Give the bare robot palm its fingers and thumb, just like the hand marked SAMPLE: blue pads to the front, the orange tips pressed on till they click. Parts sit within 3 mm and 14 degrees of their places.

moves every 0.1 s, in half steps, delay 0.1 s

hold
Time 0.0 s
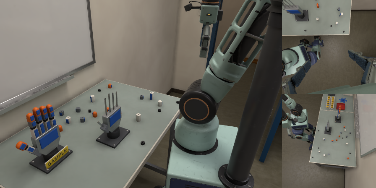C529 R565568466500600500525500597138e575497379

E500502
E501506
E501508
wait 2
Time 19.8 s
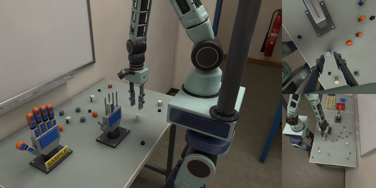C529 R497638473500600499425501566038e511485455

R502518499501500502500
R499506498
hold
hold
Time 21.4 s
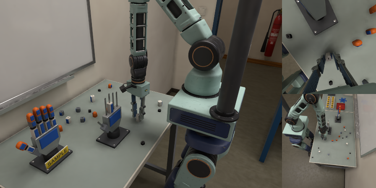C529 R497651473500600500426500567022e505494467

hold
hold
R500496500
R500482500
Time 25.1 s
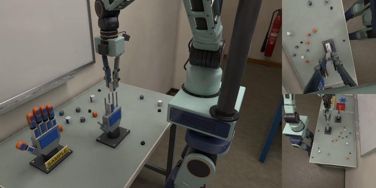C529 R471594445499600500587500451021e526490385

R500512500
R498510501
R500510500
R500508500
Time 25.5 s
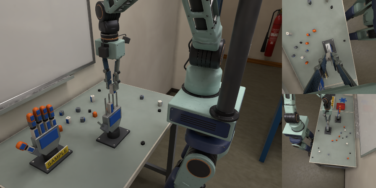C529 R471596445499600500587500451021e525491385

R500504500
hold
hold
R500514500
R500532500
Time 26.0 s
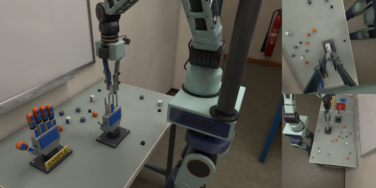C529 R471597445499600500587501451021e524491385

R500548500
R500556500
R501556502
R500552500e470522498
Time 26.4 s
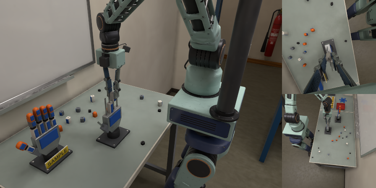C529 R471608445500600500587500451021e517494386

R500540500
R500526500500500500517
hold
R500502500
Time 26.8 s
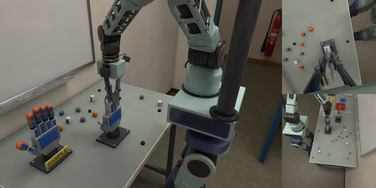C529 R471616445500600500587500451023e513497386

hold
hold
hold
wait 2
R500482500
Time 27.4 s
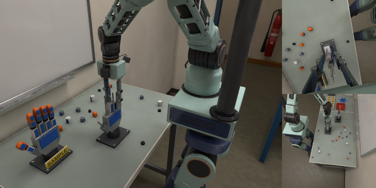C529 R471616445500600500587500451038e513497386

R500460500
R500432500
R501414504500498500500
R507420532500490500500e532472515
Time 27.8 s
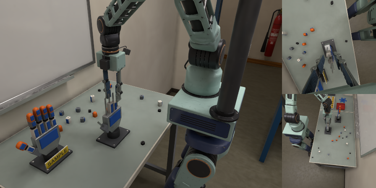C529 R471602445499600500587501451038e522491386

R518446560500482500500
R539492580499474498500
R560534585501468497500
R571554580502468499500
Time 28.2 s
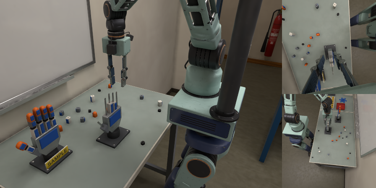C529 R479599461500600499595500468038e521485398

R576560577500468500500
R576560574500468500500
R576562574502468499500e468494592
R574558571502470499500e464502589
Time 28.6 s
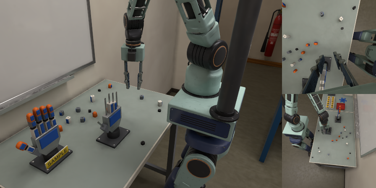C529 R493611475499600499599500489038e517481414

R576558570502470499500e465508598
R574558571503468501500e469514608
R574560571502468499500e475520613
R574560571502470499500e483528622
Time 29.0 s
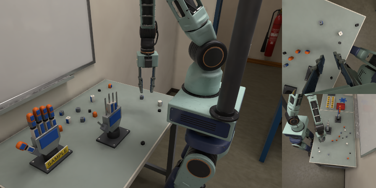C529 R511626492500600499599500515038e508484442

R575560572500470500500e494534627
R572558567500470500500e504536620
R561556558501474502500e512536608
R538546535503484501500e511530577
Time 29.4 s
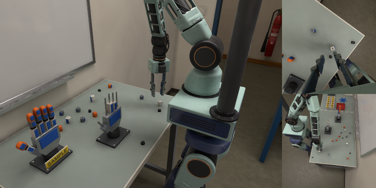C529 R526639507500600499593501536038e508492469

R517538515
R505524504502498499500
hold
hold
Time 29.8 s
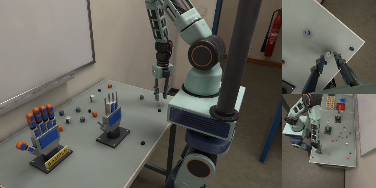C529 R528644509500600500592500538038e509496475

hold
hold
R496518501500504500500
R494536502500508500500
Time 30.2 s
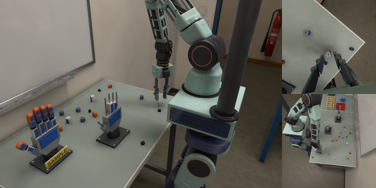C529 R528645509500600500593500537038e508496476

R497542502
R500534500500502500500
R502520499
hold
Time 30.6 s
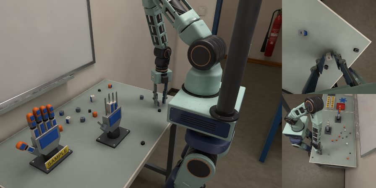C529 R528653509500600500594500535038e508501482

hold
hold
R500500500500500500462
hold
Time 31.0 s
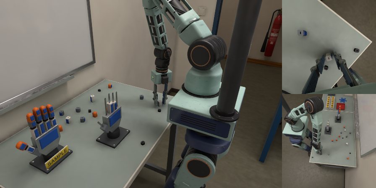C529 R528653509500600500594500535035e508501483

hold
hold
hold
hold
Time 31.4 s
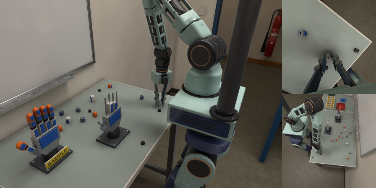C529 R528653509500600500594500535021e508501483

R500490500
R499474498
R489456491500506500500
R473442477500514500500
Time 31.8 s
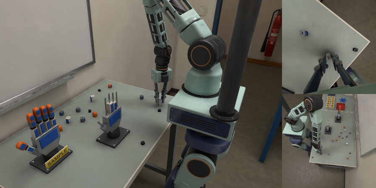C529 R527647509500600500594500533021e508497477

R453436459500522500500
R436432444500530500500
R430434439499534498500e485464366
R425434435499536498500e495470364
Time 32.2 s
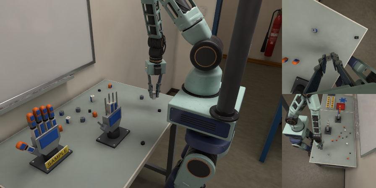C529 R514633498499600500599500513021e506488453

R425434435500534500500e511472372
R425432435500536500500e522476379
R428434435500536500500e530484391
R426434436498536501500e535490397
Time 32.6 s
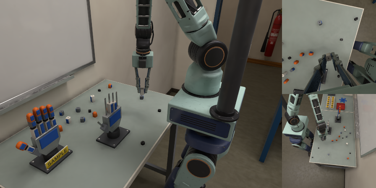C529 R498618484500600501599500487021e511482426

R426434436498534501500
R424434433500534500500
R427436431500534500500
R431436426498532501500
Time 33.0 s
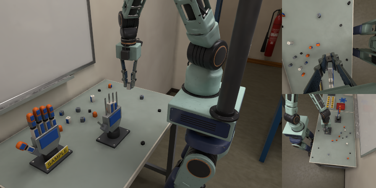C529 R482604469499600501593501462021e518483406

R446444420497524499500e530516427
R464458418499514498500
R480480431500506500500
R492506460
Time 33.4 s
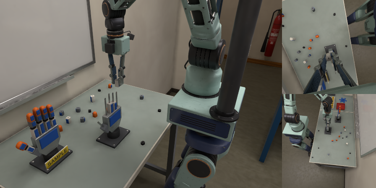C529 R474595453500600501587501451021e526486392

R496516483
R497510495
hold
hold
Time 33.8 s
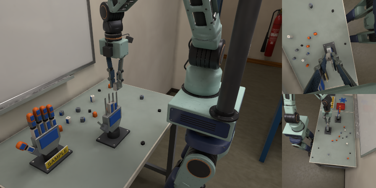C529 R474597451500600500587500451021e525486392

hold
R500502500
R500506500498500501500
R500510500498502501500
R500512500
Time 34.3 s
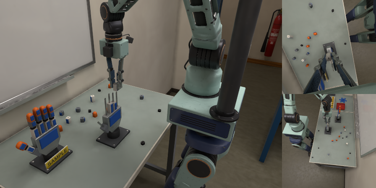C529 R474598451499600500587501451021e525486393

R502512499
R500510500
R500510500
hold
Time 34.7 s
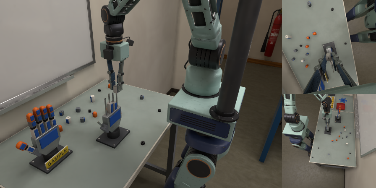C529 R474600451499600500587501450021e523486393

hold
R501500502
R500512500
R500526500
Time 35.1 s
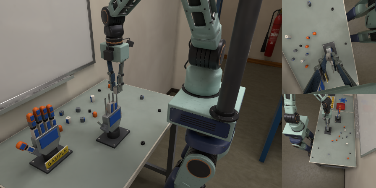C529 R474601451499600500587501451021e523487393

R500542500
R500552500
R501552502
R500548500
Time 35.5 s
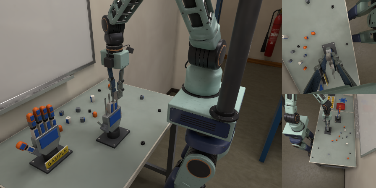C529 R474611451500600499587500450021e516489394

R500534500
R500522500500500500517
R500510500
hold
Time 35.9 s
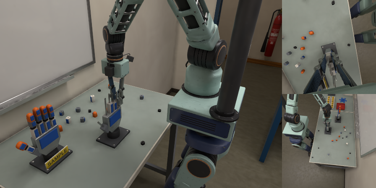C529 R474618451499600499587500451025e512491395

hold
hold
hold
R500484500e511498491
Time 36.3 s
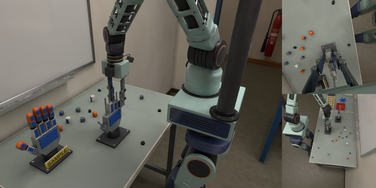C529 R474618451499600499587500451038e512491395

R500462500
R500436500
R499420503500498500500
R495414518502492499500
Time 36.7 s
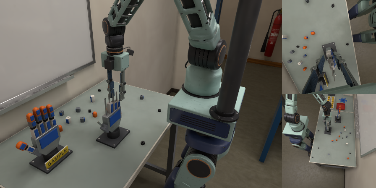C529 R474605451499600499587501451038e521487394

R491426537501486497500
R473476564502476496500e464498539
R455528583503466498500e418518553
R445554590503460498500e401532561
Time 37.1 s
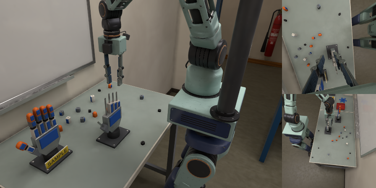C529 R469599463500600501594500467038e515486402

R444558588504460499500e408538564
R445560587506460501500e415544564
R441560585504460502500e424546566
R441560585504458502500e430550568
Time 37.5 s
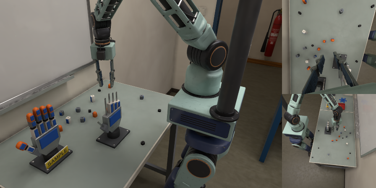C529 R457612482501600503600499496038e496496416

R441560588505458504500
R443560587505460504500
R441560585505460504500
R440560586505460504500
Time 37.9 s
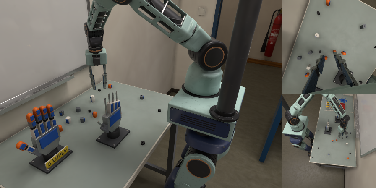C529 R444625501499600506596499527038e483508433

R443558584505462504500
R451556574505466504500e473562564
R458554559503472505500e480556552
R473546535503482505500
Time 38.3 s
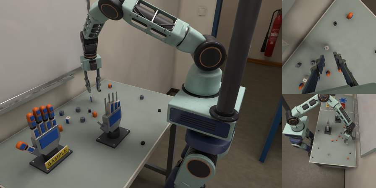C529 R433637517496600508587499550038e477522447

R488536515
R497520502
hold
R500500500
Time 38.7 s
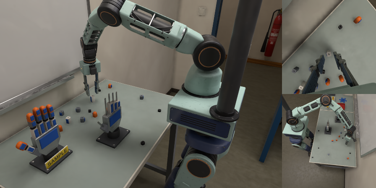C529 R432642519495599509585500553038e476525450

hold
R498502501
R497508502495500496500
R496516505488502493500
R496528508487502492500
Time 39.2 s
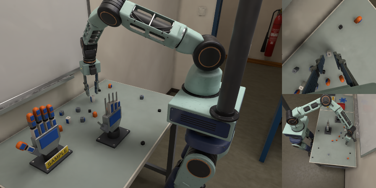C529 R432643519496600506585500552038e475529453

R497538507488502493500
R498534504
R498524501
R499512498
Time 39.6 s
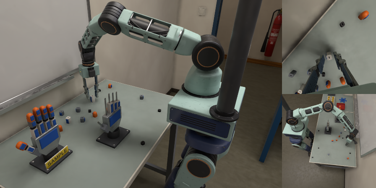C529 R431649520501600500586500551038e474535458

hold
R500500500
hold
R500500500500500500462
